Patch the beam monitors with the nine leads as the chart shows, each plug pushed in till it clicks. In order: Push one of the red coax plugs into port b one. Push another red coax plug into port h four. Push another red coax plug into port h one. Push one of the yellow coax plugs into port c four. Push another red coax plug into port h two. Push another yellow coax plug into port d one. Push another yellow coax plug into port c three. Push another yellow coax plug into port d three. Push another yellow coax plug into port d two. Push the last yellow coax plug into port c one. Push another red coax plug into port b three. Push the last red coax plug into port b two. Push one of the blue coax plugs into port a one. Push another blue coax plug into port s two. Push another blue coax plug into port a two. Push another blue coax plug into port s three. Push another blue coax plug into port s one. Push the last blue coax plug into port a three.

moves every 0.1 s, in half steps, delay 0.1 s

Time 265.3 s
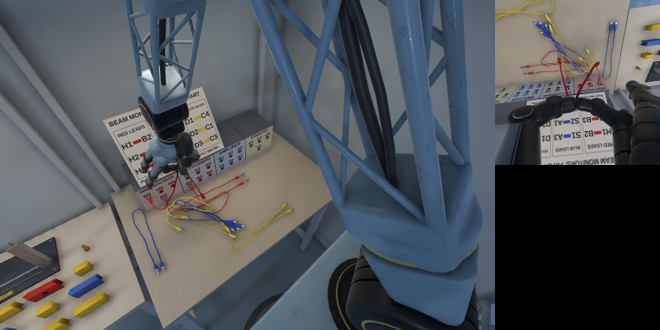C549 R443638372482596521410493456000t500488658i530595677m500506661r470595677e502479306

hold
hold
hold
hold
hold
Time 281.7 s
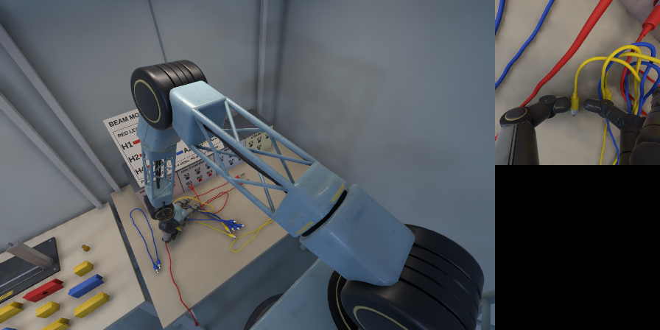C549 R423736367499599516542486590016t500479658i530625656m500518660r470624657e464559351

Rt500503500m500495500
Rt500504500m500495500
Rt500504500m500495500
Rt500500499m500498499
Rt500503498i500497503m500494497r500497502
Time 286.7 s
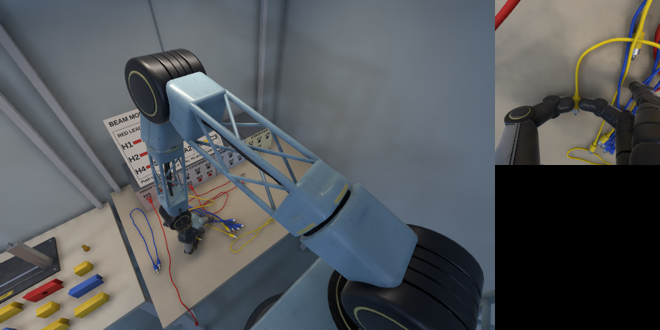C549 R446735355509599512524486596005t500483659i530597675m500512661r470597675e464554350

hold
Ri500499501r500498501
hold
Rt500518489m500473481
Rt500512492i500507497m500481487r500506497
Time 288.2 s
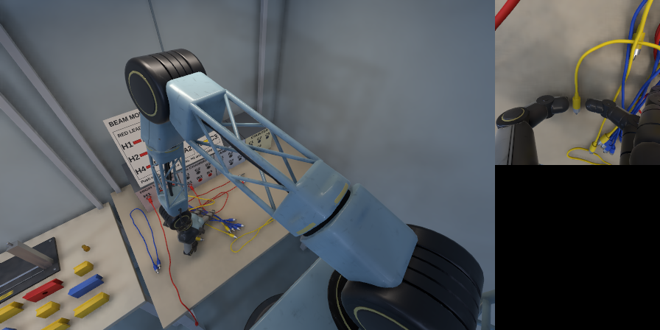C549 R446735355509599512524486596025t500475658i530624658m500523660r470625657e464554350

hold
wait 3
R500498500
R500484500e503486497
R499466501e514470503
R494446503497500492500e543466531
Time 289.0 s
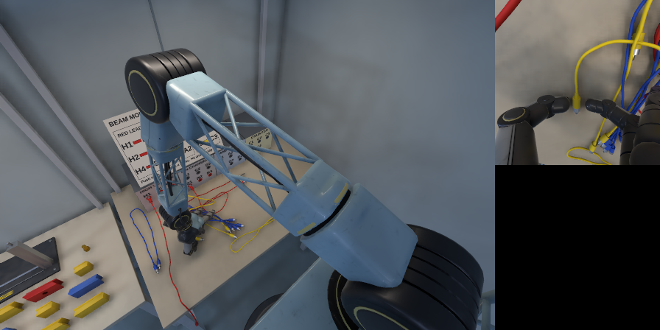C549 R446733355509599512524486596024t500475657i530624658m500523660r470625657e465551350

R492436503494502483500
R487428504490504476500
R482428502486504469500
R477430500483504466500
R480446500486504475500
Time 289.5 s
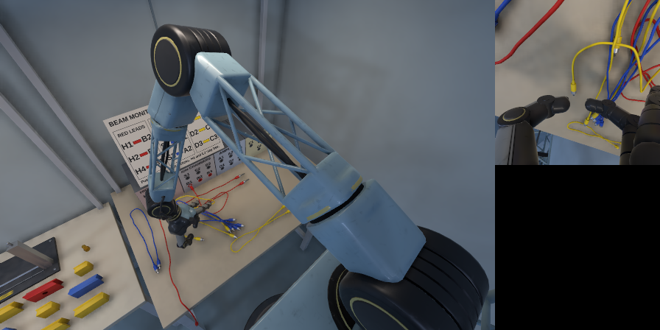C549 R443714355529596504524489596024t500475657i530624658m500523660r470625657e478547361

R489466500490502484500
R497484500
hold
hold
hold
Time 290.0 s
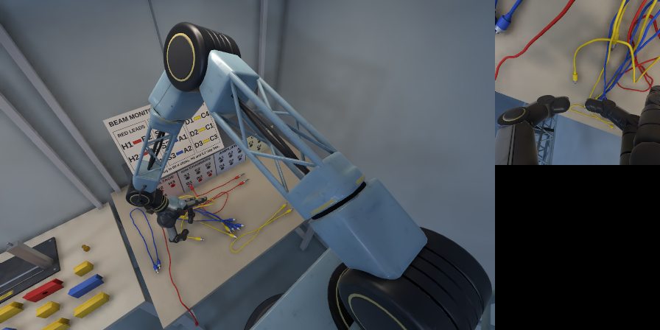C549 R442710355536593500524491597024t500475657i530624658m500523660r470625657e480548362

hold
hold
hold
R503518500500500494500
R507538501500500486500e469546492
R511562500498500470500e446588483
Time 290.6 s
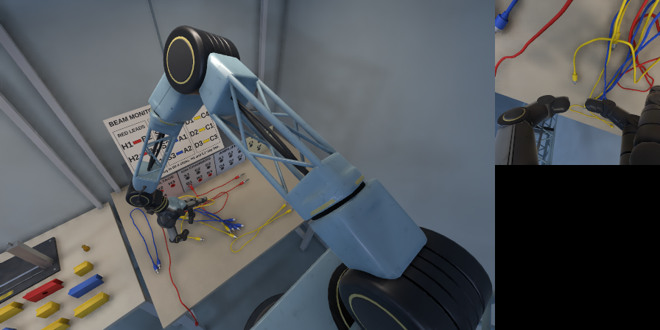C549 R442713355540592499524491597024t500475657i530624658m500523660r470625657e477552362

R513576501500500458500e422612459
R513584499501500459500
R508580500501500467500
R510566501500500480500
R506548503
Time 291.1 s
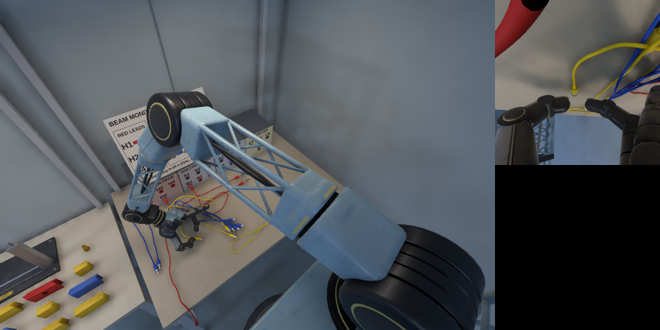C549 R446732356564576498521485597024t500475657i530624658m500523660r470625657e463581355

R501526501
hold
R500502500
Rt500499501i500501498
hold
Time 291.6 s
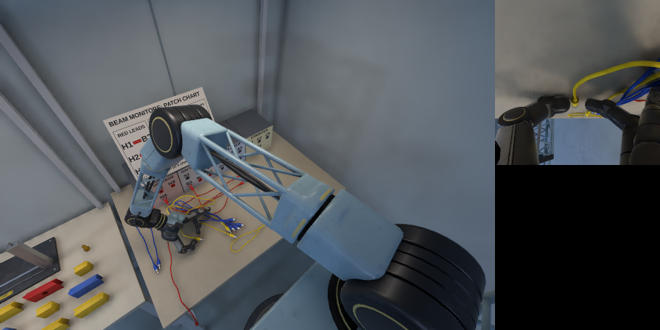C549 R446735356565576499520485597023t500476657i530623658m500523660r470625657e463584355

Ri500503497
Rt500498502i500506494
hold
Ri500505494
Ri500505494
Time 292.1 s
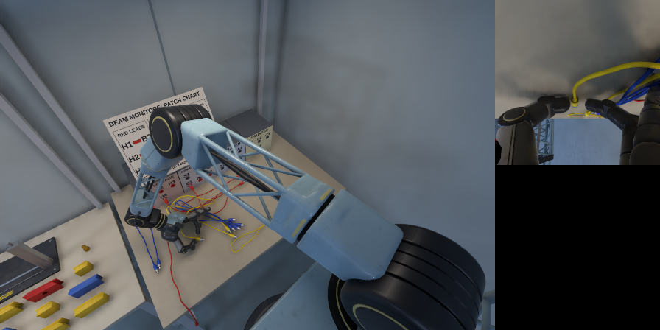C549 R446735356565576499520485597024t500476657i530624658m500523660r470625657e463584355

Ri500505493
Ri500503495
Rt500503501i500502498m500497500
Rt500504501i500501499m500496501
Rm500495500
Rt500504500m500495500
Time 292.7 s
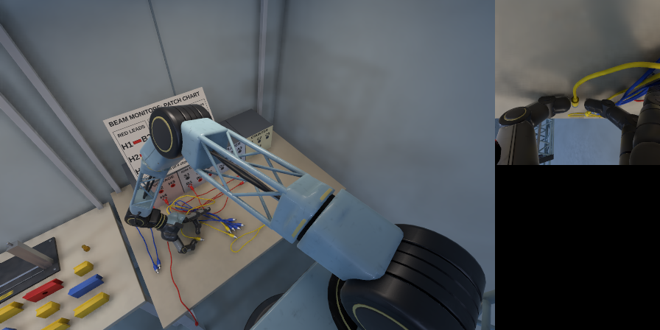C549 R446735356565576499520485597018t500478658i530623659m500520660r470625657e463584355

Rm500495500
Rt500503500m500495500
Rt500503500m500495500
Rt500503500m500495500
Rt500499500m500495500
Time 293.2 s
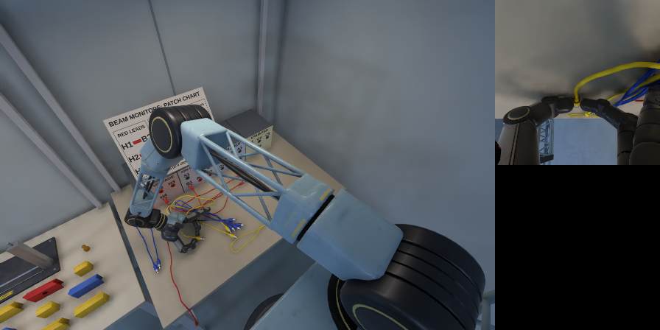C549 R446735356565576499520485597007t500483658i530623659m500513660r470625657e463584355

Rt500502499i500501499m500494497r500499501
Rt500504498i500499500m500493496r500497502
Ri500498501m500493496r500496504
Rt500505498i500498502m500492496r500496503
R501502501500500500500t500506497i500499501m500491495r500493505
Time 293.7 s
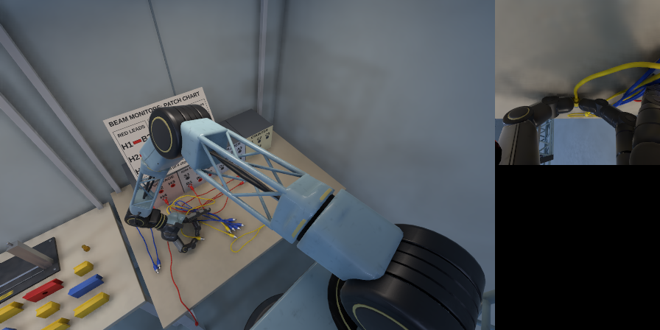C549 R446735356565576499520484597006t500482658i530619662m500512661r470621660e463584354

hold
Rt500507497i500498502m500490494r500494505
Rm500489494r500495503
Rt500508496i500497502m500488493r500496503
Rm500487493r500496502
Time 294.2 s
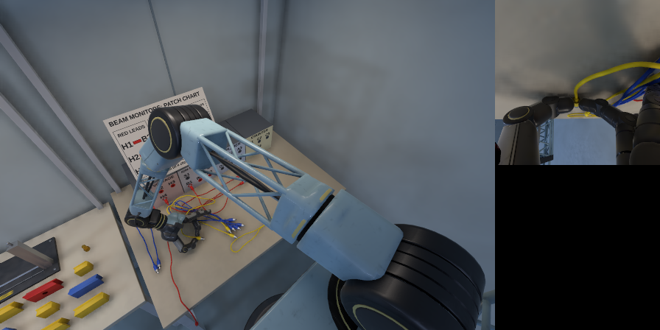C549 R446735356565576499520484597006t500482658i530620661m500512661r470612667e463584354

Rt500509496i500496503m500486492r500498502
Ri500493505r500497502
Rt500510495i500492506m500485491
hold
R501502499t500511495i500492506m500483490r500498501
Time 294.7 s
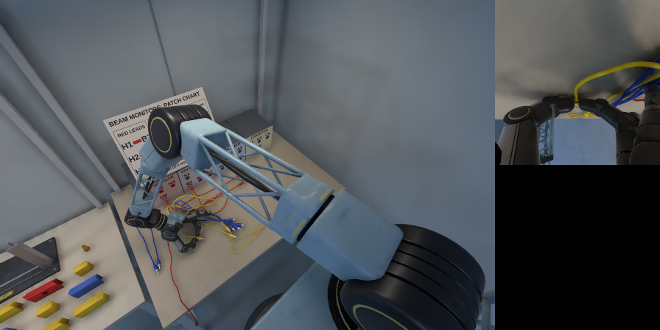C549 R446735356565576500520483597006t500483658i530617663m500512661r470608669e463584354

hold
Rt500512494i500492506m500481489r500497502
Rt500512493m500480488r500497502
hold
Rt500513492i500494504m500479486r500497501
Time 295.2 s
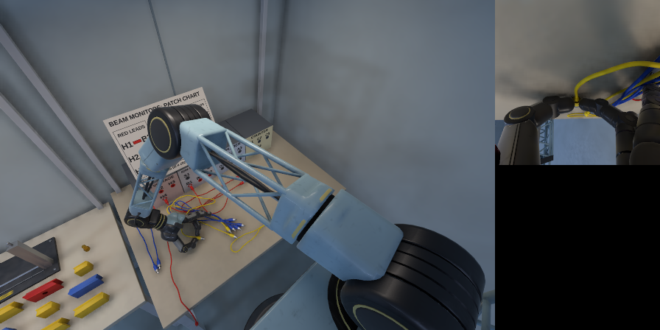C549 R446735356565576500520483597006t500483658i530616664m500512661r470604672e462584354

hold
Rt500514492i500493505m500477485r500497501
hold
Rt500515491i500492505m500476484r500498502
hold
Rt500516490i500492505m500475483r500497502
Ri500492505m500474482
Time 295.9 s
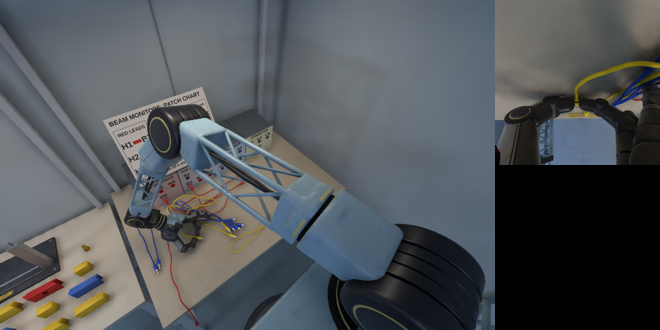C549 R446735356565576500520483596006t500483659i530615665m500512661r470601674e462584354

hold
Rt500517489m500473481r500497501
Ri500500501r500502499
Ri500511491r500515491
Ri500512490m500472481r500515491
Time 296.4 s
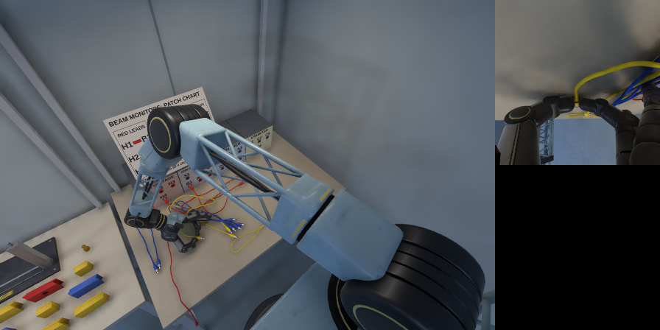C549 R446735356565576500520483596006t500483658i530618663m500512661r470601673e462584354

Ri500505495r500515491
Ri500505495r500514490
Ri500505495r500512490
Ri500505495r500510492
hold
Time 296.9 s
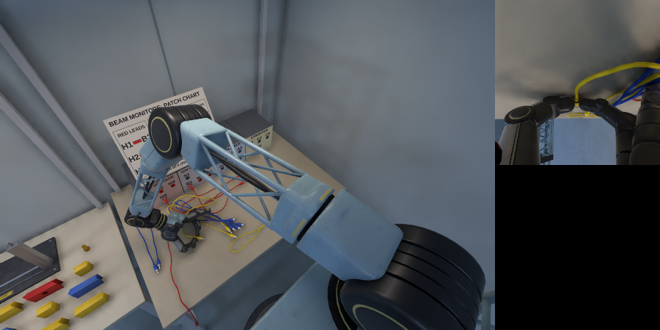C549 R446735356565576499520484597006t500483659i530621660m500512661r470621659e463584354

hold
hold
hold
R500476500
R499446499499500499500
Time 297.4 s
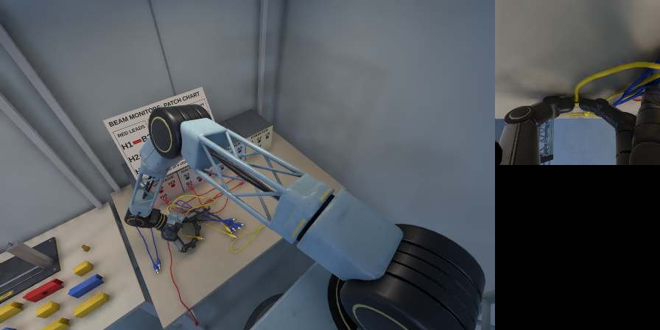C549 R446735356565576499520484597006t500483659i530620661m500512661r470626655e463583355

R492404500497496494500
R486378497496490487500e496420484
R473362499493486482500e487426473
R466358497491482475500e483440466
R466356497490480470500e479454462
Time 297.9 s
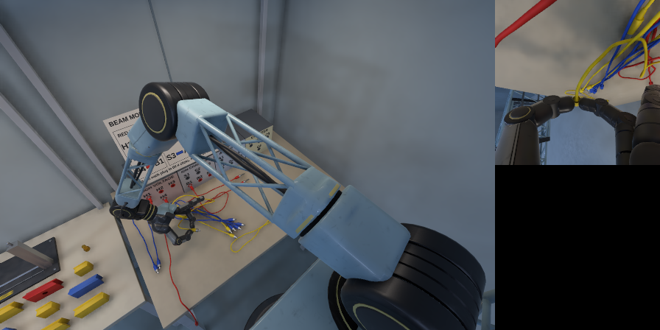C549 R442708355571571502512486598006t500483659i530620661m500512662r470626655e462565351

R469354500491476466500e476458456
R476356504493474465500e474462455
R487358510494472463500e476462456
R506360517496472462500e486452460
R523360520498470462500
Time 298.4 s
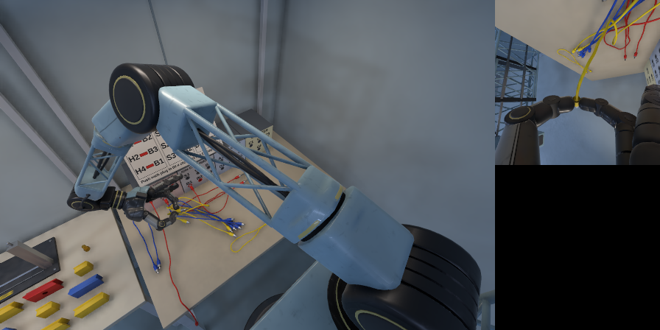C549 R437671357585550515487493599005t500483659i530620661m500512662r470626655e458552341

R540364525501468465500
R555370529503468466500
R574376536504468470500
R584380541504468473500
R594388539504470482500
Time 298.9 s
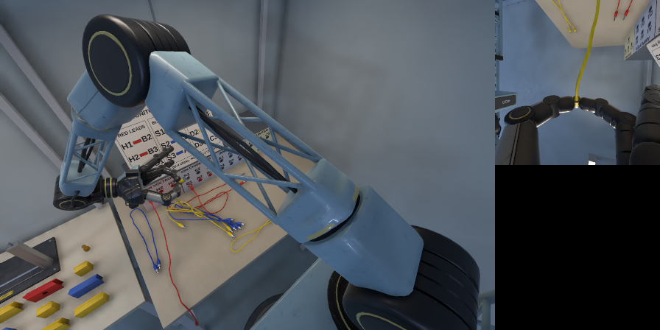C549 R452635366587525542457499590005t500483659i530620661m500512662r470626655e466529336

R598396538503472489500
R603404540501476496500
R606410543501478499500
R608412545501480499500
R605412542500482500500
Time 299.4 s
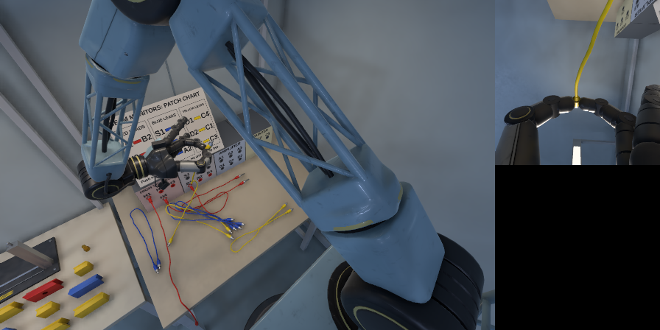C549 R478612377577520561438500579005t500483659i530620661m500512662r470626655e488501332

R603408540500488500500
R602404542
R592398541
R579392536
R562388528
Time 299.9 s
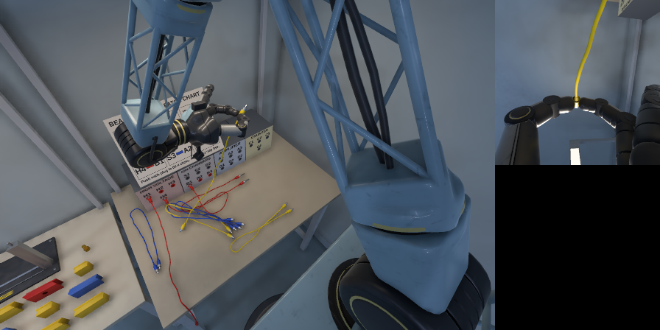C549 R500590387574520565434500575005t500483659i530620661m500512662r470626655e514479320

R547388521
R531398517
R520406511
R511416506
R506424500
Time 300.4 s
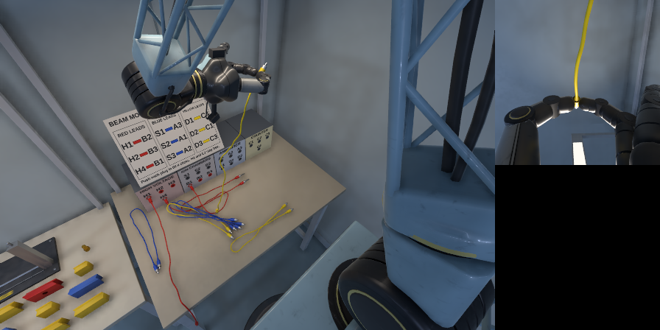C549 R509562391574521564434500575005t500483659i530620661m500512662r470626655e530468303

R503436497
R501446499
R501456499
R503464500
R501478501
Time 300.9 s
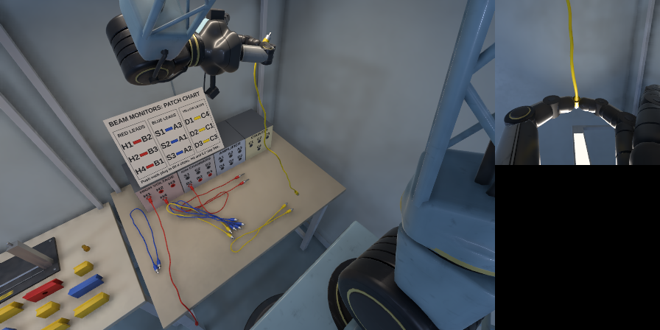C549 R510549391574520564434500575005t500483659i530620661m500512662r470626655e536465295

R500490500
hold
R500500500
hold
hold
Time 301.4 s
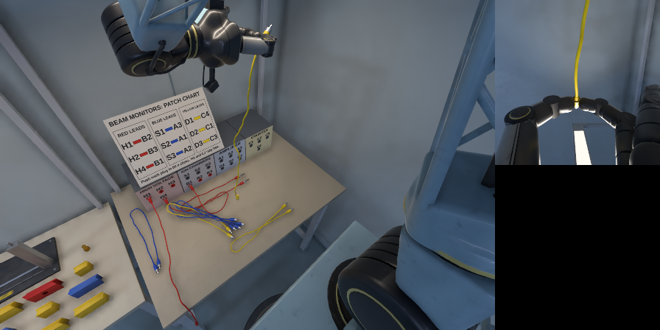C549 R510547391574520564434500575005t500483659i530620661m500512662r470626655e536465294

hold
hold
hold
hold
hold
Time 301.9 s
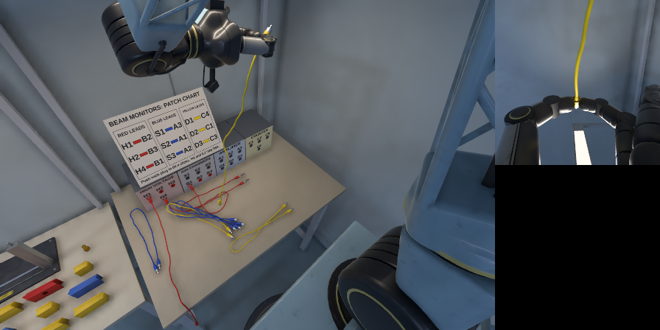C549 R510547391574520564434500575005t500483659i530620661m500512662r470626655e536465294

hold
hold
hold
hold
hold
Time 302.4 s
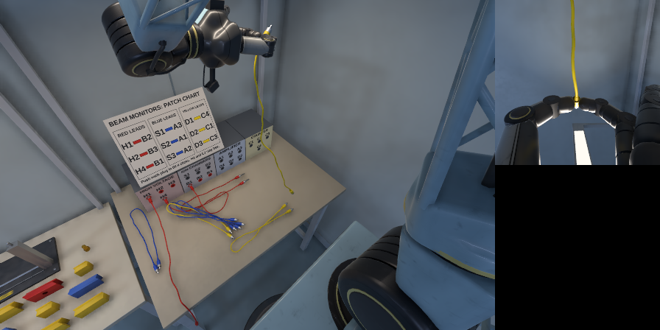C549 R510547391574520564434500575005t500483659i530620661m500512662r470626655e536465295

hold
hold
hold
hold
R504520513499500501500
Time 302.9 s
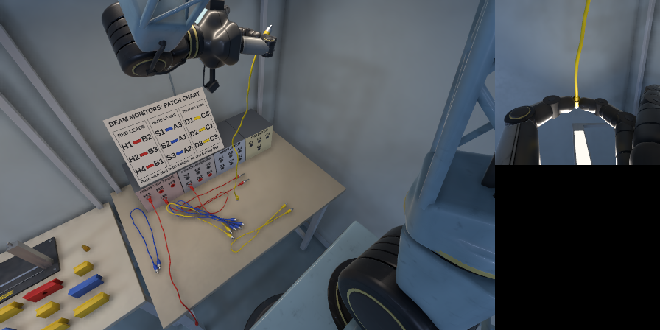C549 R510547391574520564434500575005t500483659i530620661m500512662r470626655e536465295

R509538525
R511546531497498503500
R511540528499496504500
R510534521499496504500
R507534521499494504500
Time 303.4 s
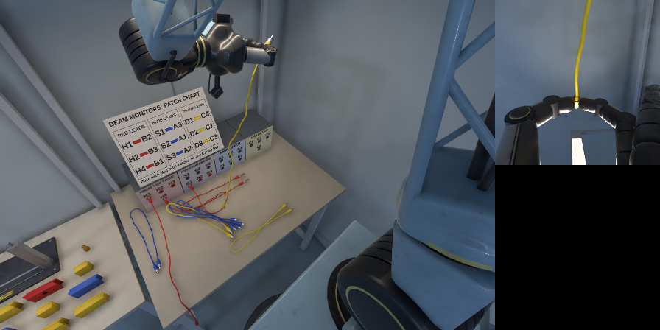C549 R512556397573522565433499575005t500483659i530620661m500512662r470626655e533467301

R507536527496494504500
R510536527496494504500
R514538525497494506500
R511540525497492506500
R511542528497490506500
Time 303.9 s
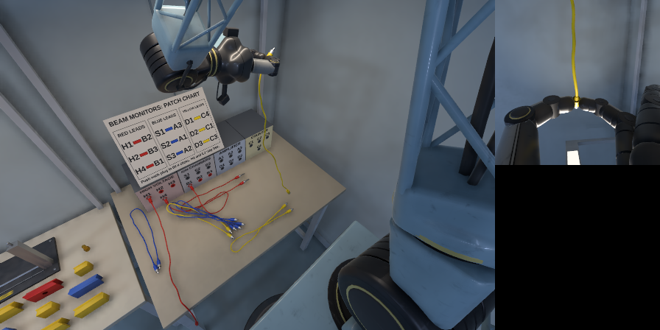C549 R515566403569526568430498571005t500483659i530620661m500512662r470626655e533468305

R510542530497490506500
R513542530496490507500
R513542530494490506500
R513540530494488506500
R511540528496488507500
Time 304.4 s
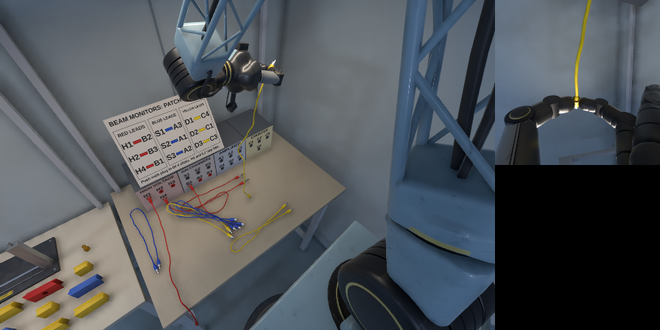C549 R517578412561532573424498565005t500483659i530620661m500512662r470626655e533469310

R511540528496488507500
R513542527496488507500
R513542527494488506500
R514546531494486506500
R520572551490476510500
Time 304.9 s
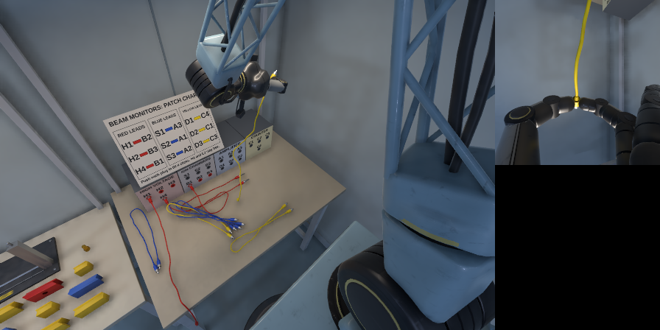C549 R520587418553537576419496558005t500483659i530620661m500512662r470626655e533471315

R527602572486466514500
R534612579482462516500e536524569
R534606573482462516500e546526570
R533598566483462514500e553532572
R527598563483460511500e558540577
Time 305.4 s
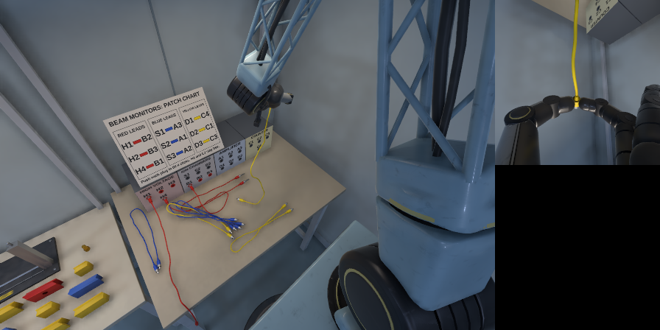C549 R526612436526552582407493535005t500483659i530620661m500512662r470626655e541478332

R524602566482460510500e570548586
R526608562482462510500e583558593
R526612556483462509500e597570596
R523614548484462507500e609580591
R520614542483462506500e618588586
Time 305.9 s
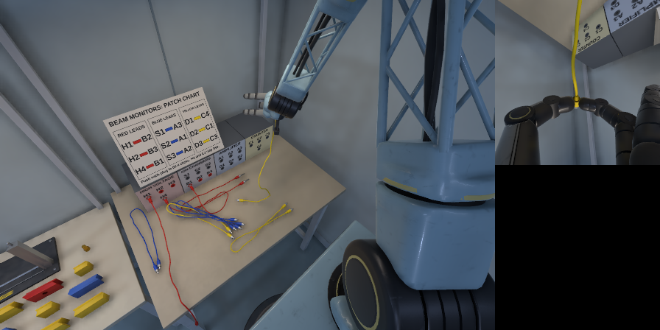C549 R532642452494566575401489502005t500483659i530620661m500512662r470626655e560493355

R517616537484462504500
R514614528487462504500
R510618516487464504500
R507616510489466503500
R507616510490468501500
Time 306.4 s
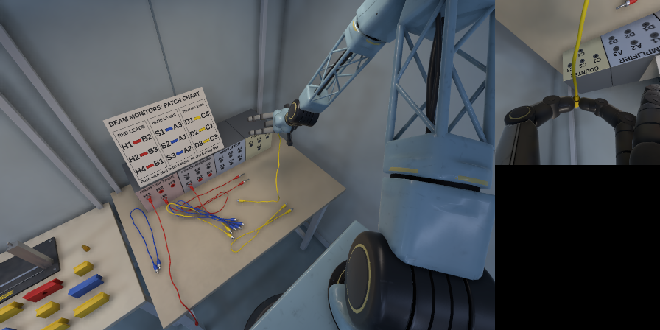C549 R535672458472574561405486474005t500483659i530620661m500512662r470626655e585518372

R509614511493470501500
R506614511496472501500e578624535
R503618508499474501500e554624534
R496624507499474501500e534626534
R492616511499478501500e524620530
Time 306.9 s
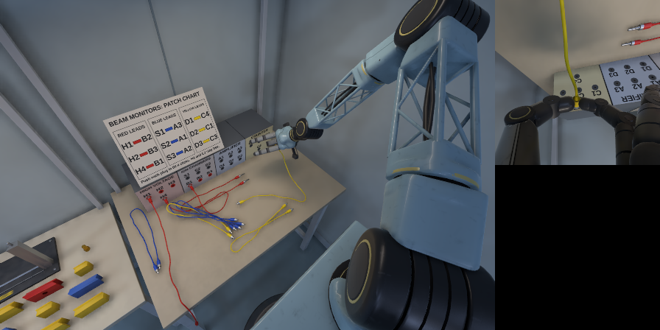C549 R536699460460576551413485454005t500483659i530620661m500512662r470626655e600549382

R492600520500482500500e516608524
R490588524501486501500e526612514
R478574534501488501500e531612505
R468558550500492500500e527612501
R462536558e514592500
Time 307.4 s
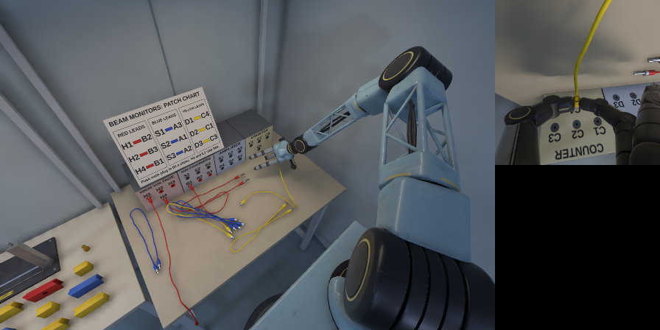C549 R531722467452576544420484442005t500483659i530620661m500512662r470626655e607578385

R468524550
R478508531
R490502513
hold
hold
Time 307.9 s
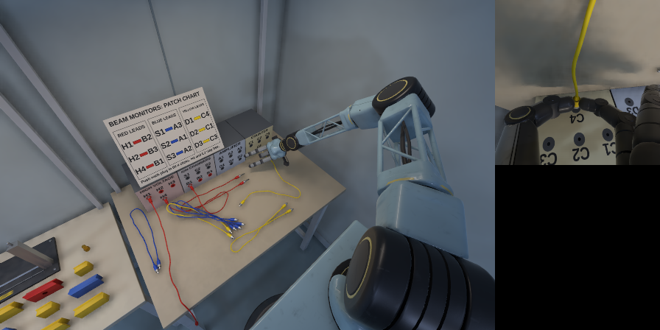C549 R526727475452577543421484441005t500483659i530620661m500512662r470626655e608588385

hold
R500500500
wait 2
R499500501
R496502504
R493504507
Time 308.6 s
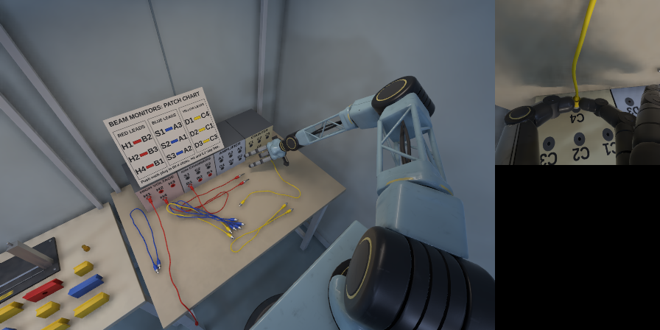C549 R526727475452576544421484441005t500483659i530620661m500512662r470626655e607588385

R492504509
R490502507
R490502507
R492502509
R494502509
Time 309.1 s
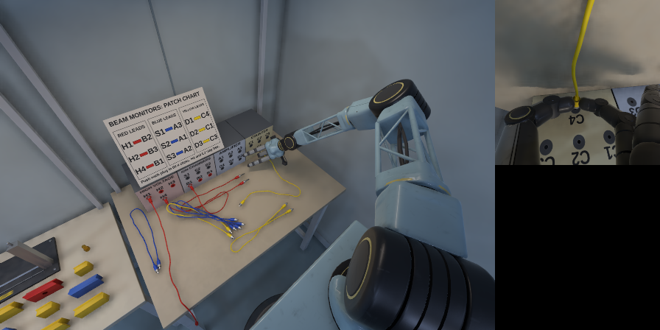C549 R523728478452576544421484441005t500483659i530620661m500512662r470626655e606591386

R494500509
R493500507
R493500507
R492500509
R493498510
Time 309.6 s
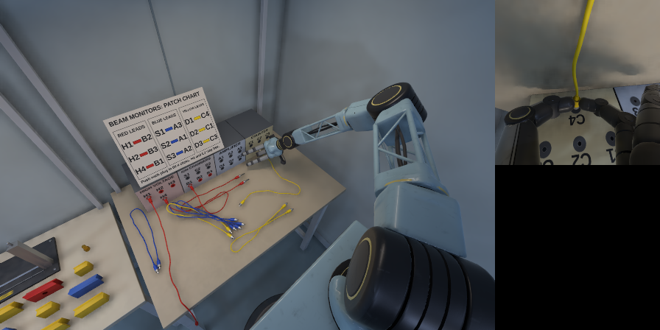C549 R522728479453577543421484441005t500483659i530620661m500512662r470626655e606593386

R493494510
R492490511
R492488511
R493486513
R490490513
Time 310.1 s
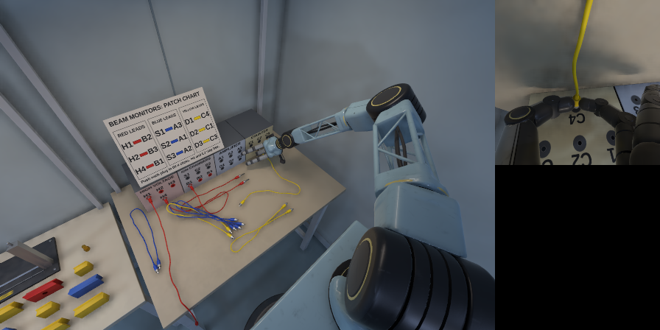C549 R522727480453577543421484441006t500483659i530620661m500512662r470626655e605593386

R490494513
R487498513
R487498513
R486496514
R485498516r500498501
